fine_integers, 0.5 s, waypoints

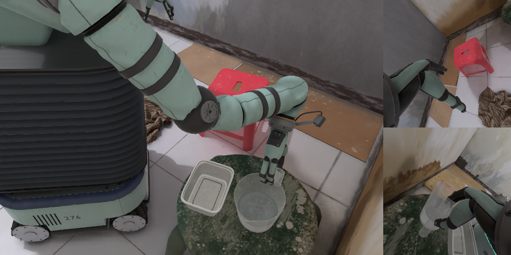R 569 -267 380, 10 -20 -97, -71 -70 7, 43, tips 13 12 105, 18 67 105, 4 69 105. L 311 419 493, -1 0 -100, -100 0 1, 81, tips 13 10 103, 18 -89 104, 3 -89 105. Camera 303 -686 984, 9 71 -70, 99 -12 1
56932,-26689,38005,27560,-11444,2625,4316,1305,1246,10474,1784,6749,10539,358,6895,10544,31115,41925,49285,22185,-22155,-46,8060,1274,1030,10332,1781,-8900,10427,347,-8950,10525

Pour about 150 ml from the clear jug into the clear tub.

56243,-26196,37374,28260,-9105,2724,2865,1402,3452,10031,1768,5389,10342,362,6121,10415,31099,41939,49272,22183,-22155,-45,8060,1274,1031,10332,1781,-8899,10428,347,-8948,10526
